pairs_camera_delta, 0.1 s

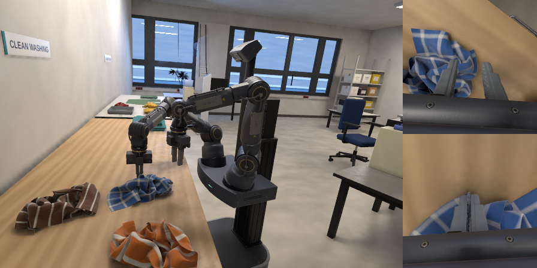R -287 197 1041, -7 96 28, 96 -1 27, 3. L -102 113 947, -7 96 28, 62 26 -74, 33. Base. Camera 1318, 7 -96 -28

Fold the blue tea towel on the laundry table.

R: position x=+1 y=-14 z=-1 rotation rx=-0.1 ry=+0.0 rz=+0.1 grip=-2 | L: position x=-2 y=+0 z=+4 rotation rx=+0.0 ry=-0.1 rz=+0.0
